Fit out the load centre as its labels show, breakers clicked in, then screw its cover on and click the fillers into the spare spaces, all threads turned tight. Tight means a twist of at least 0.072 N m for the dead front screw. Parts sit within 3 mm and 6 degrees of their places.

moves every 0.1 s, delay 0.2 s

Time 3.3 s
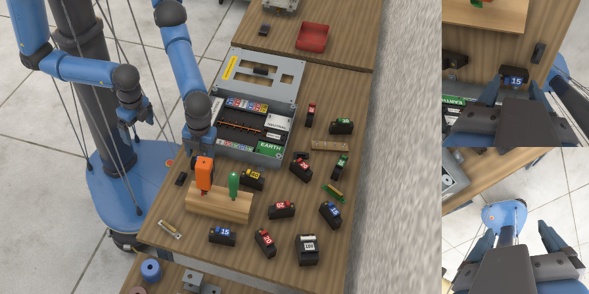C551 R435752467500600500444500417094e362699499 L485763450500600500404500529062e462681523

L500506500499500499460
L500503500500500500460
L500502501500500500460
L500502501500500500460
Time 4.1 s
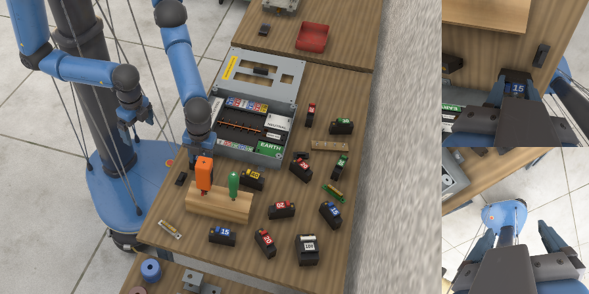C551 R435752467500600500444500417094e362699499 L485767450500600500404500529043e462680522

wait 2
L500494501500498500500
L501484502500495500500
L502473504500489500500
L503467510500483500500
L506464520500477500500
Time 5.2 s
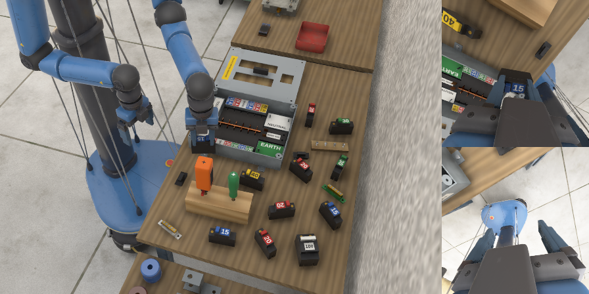C551 R435752467500600500444500417094e362699499 L488747461501600499401500485043e460691538

L515492545501468501500
L516496545501468500500
L516499546501468500500
L516501546500469500500
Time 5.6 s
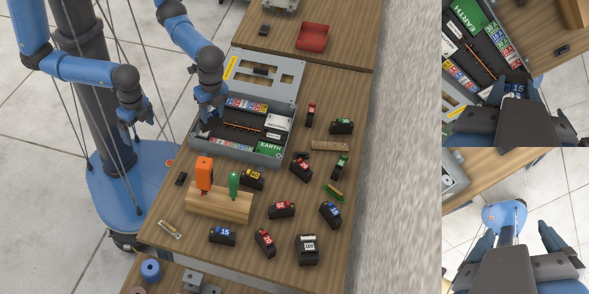C551 R435752467500600500444500417094e362699499 L495742480500600499420500440043e459697552

L515502545500472500500
L513504539501477500500
L511505531501482500500
L507506521500488500500
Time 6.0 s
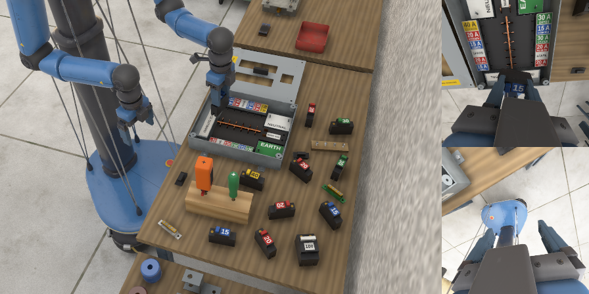C551 R435752467500600500444500417094e362699499 L502742500500600499454499411043e455701565

L504506512500493499500
L502504505500496499500
hold
hold
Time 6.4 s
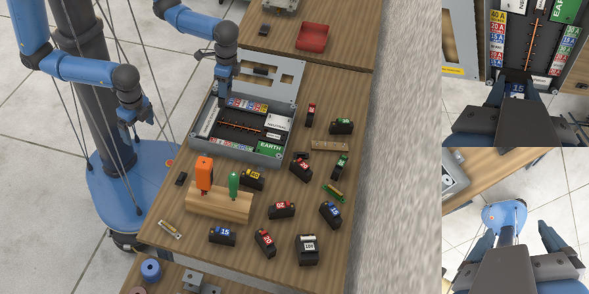C551 R435752467500600500444500417094e362699499 L504745509501600500470500405043e453701569

hold
hold
L500503500501500501500
L500508501
L500515501
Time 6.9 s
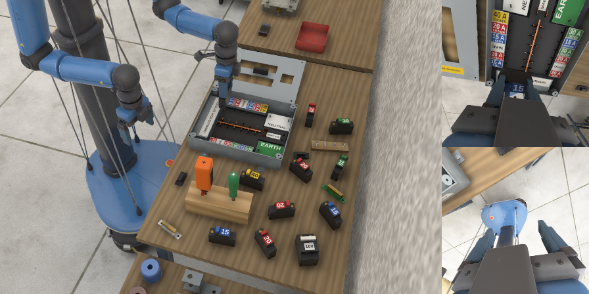C551 R435752467500600500444500417094e362699499 L504745508500600500471500404043e453701568

L500523501
L500527501
L500527501
L500521500
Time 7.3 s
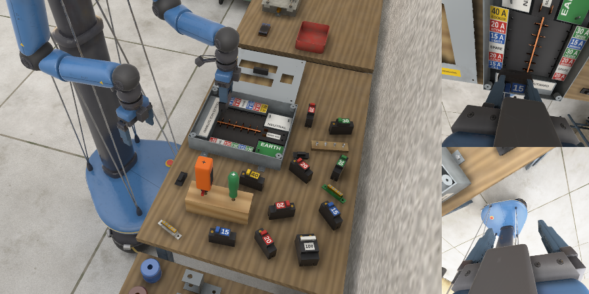C551 R435752467500600500444500417094e362699499 L505754509500600500471500404043e453701569

L499513500
L499506499
L499502497
L498502496
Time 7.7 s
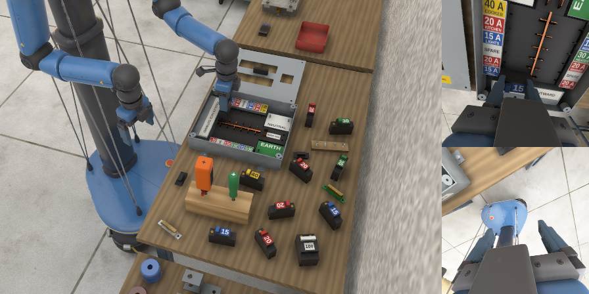C551 R435752467500600500444500417094e362699499 L505762509500600501471501404043e453701569

L499502497
L500501501
L501501504
L500503503
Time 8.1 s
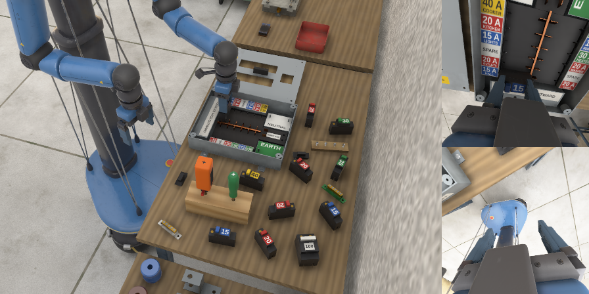C551 R435752467500600500444500417094e362699499 L504763508500600501470501404043e453701569

L499507500
L499509500
L499513500
L499514500
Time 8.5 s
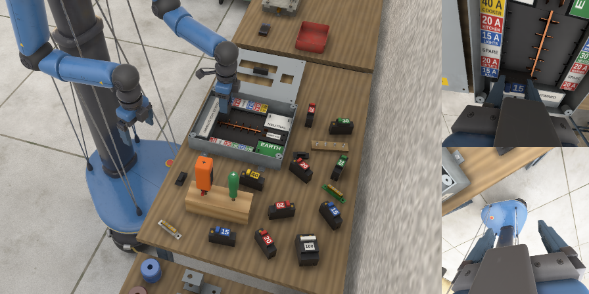C551 R435752467500600500444500417094e362699499 L505763508500600500471501404043e453701569

L499512501
L499506501
L499500501
L499498501
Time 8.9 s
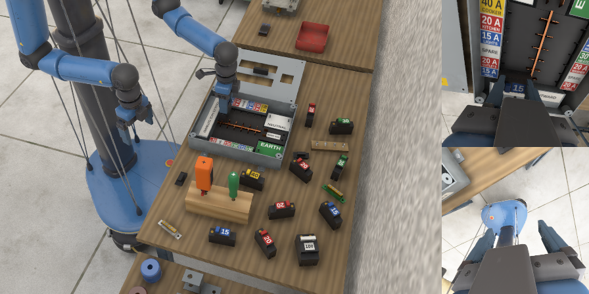C551 R434752467500600500444500417094e362699499 L505764508500600500471500404043e453701569

hold
hold
hold
L499498500500501501517
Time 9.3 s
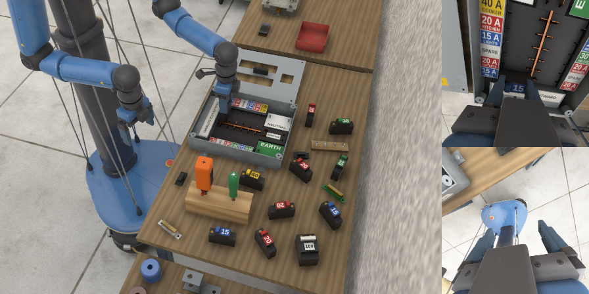C551 R435752467500600500444500417094e362699499 L505764508500600500471500404043e453702569

hold
hold
hold
hold
L500499500500500500500
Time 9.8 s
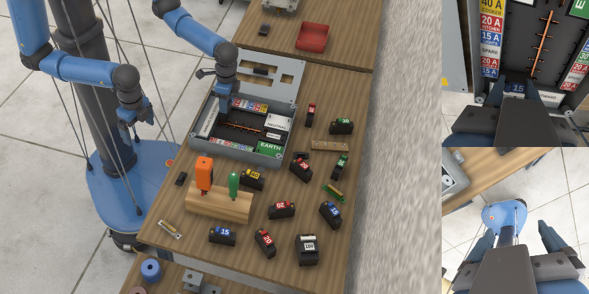C551 R435752467500600500444500417094e362699499 L505764508500600500471500404046e453701569

L500499500
L500493500
L500485500
L500479500
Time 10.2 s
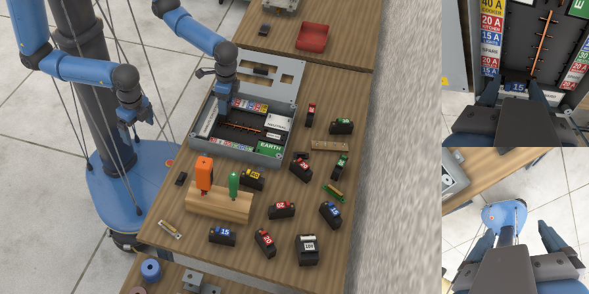C551 R435752467500600500444500417094e362699499 L504762509500600500470500404060e453701569

L500476501
L500479501
L500486500
L500493500
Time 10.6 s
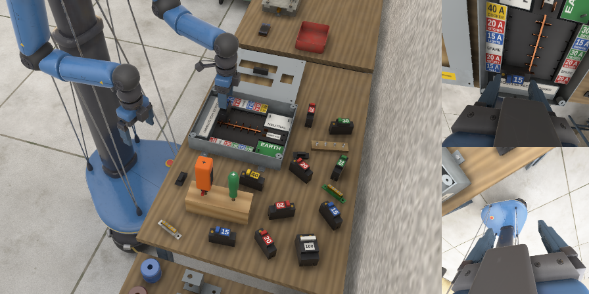C551 R435752467500600500444500417094e362699499 L504753509500600500470500405060e453701569

hold
hold
hold
B501500503
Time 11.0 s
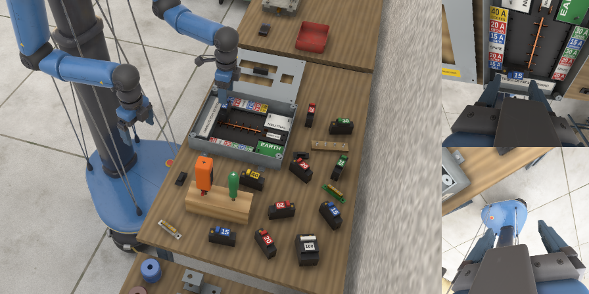C551 R435752467500600500444500417094e362699499 L504750509500600500470500405060e453701569

B506499511
B513499523
L501501499 B519499535
B524498546
B529498555
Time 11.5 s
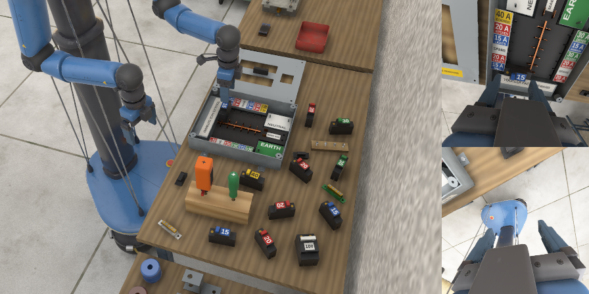C551 R441751467500600500448500415094e369699494 L508750512501600500475500403060e455701570

B533498562
B536499567
B537498570
B537498571
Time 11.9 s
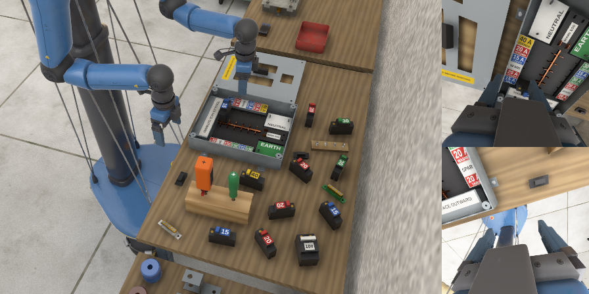C551 R466752467500600500464500407094e391699481 L524751524500600500493500400060e461701572

B537499570
B535499567
B532498562
B529498555
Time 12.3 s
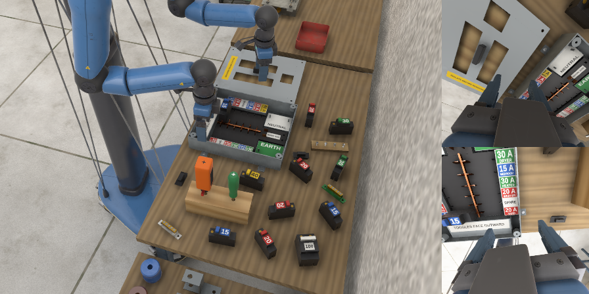C551 R495752475500600500485500401094e419699472 L540751543500600500515500401060e468701575

B524499546
B518499535
B512499524
B506499512
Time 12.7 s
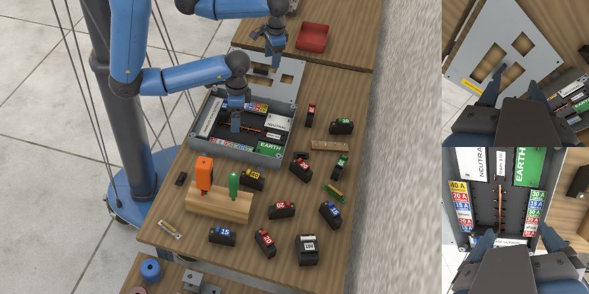C551 R515752485499600500501500400094e438699469 L549751558500600500530500405060e472701579

hold
hold
hold
hold
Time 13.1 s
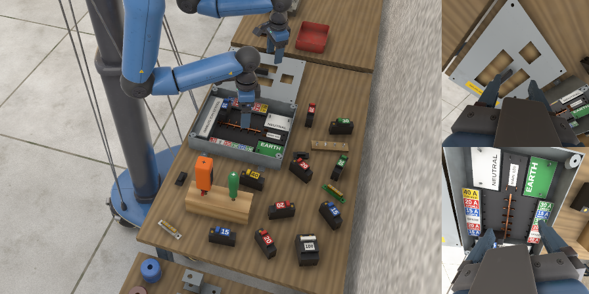C551 R519752487500600500505500400094e441699469 L550751562500600500533500406060e472701579

hold
R501499500500500500468
R502494496500503500500
R503490490500507500500
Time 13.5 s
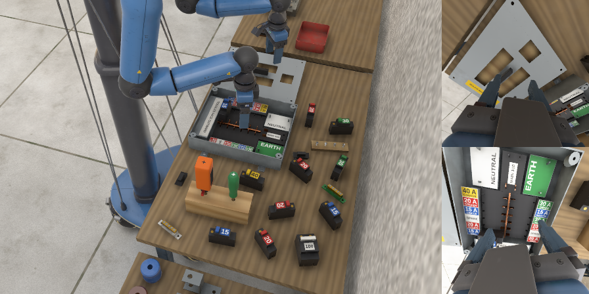C551 R518752487500600500504500400094e441699469 L549751562500600500533500406060e472701579

R506490480500511500500
R510493470500514500500
R513497462500519500500
R515501457499523500500
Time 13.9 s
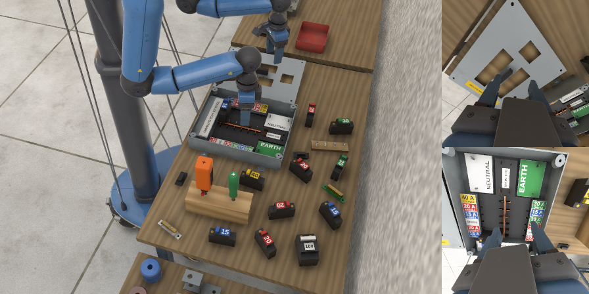C551 R521748480500600500492500400062e443700473 L549750562500600500533500406060e472701579

R517503454499525500500
R517505453499527500500
R516506452499528500500
R516506452499528500500
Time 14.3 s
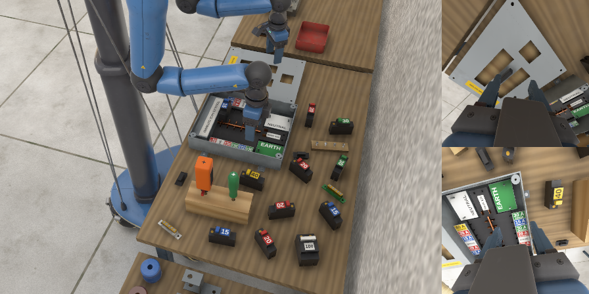C551 R528749461500600501457501410062e452701478 L549751562500600500533500406060e472701579

R517505452500528500500
R517505453500528500500
R517506453499528500500
R516506453499526500500
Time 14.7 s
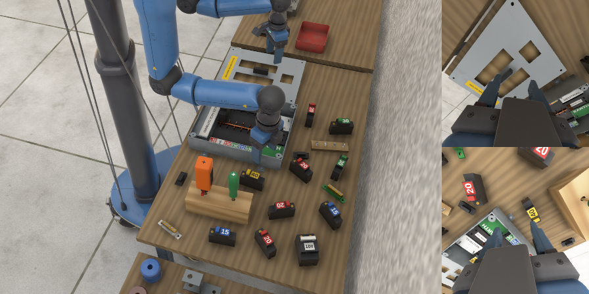C551 R535751440500600501423501436062e466702474 L549751562500600500533500406060e472701579

R516505454499524500500
R515504457499522500500
R513504464499518500500
R510505471499513500500
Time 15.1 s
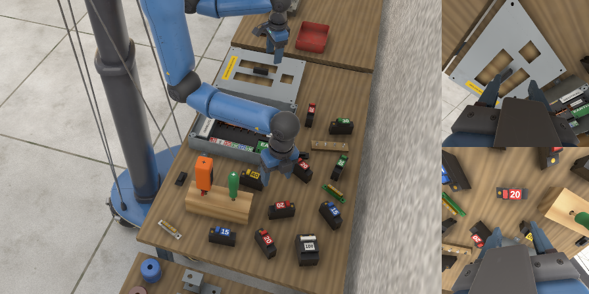C551 R543754419500600501405500470062e479700464 L549751562500600500533500406060e472701579

R507506480500507500500
R504505489
R502503496
R500501499499500500500
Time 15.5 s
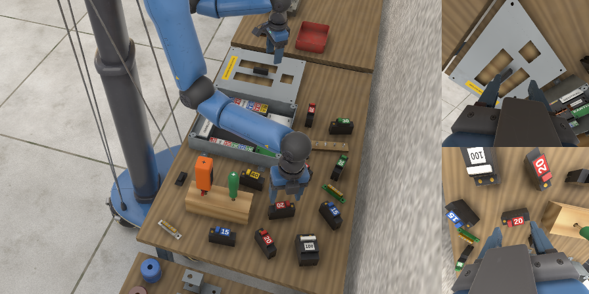C551 R547756408500600501401500487062e485698458 L549751562500600500533500406060e472701579

hold
hold
hold
R499506500500499499500
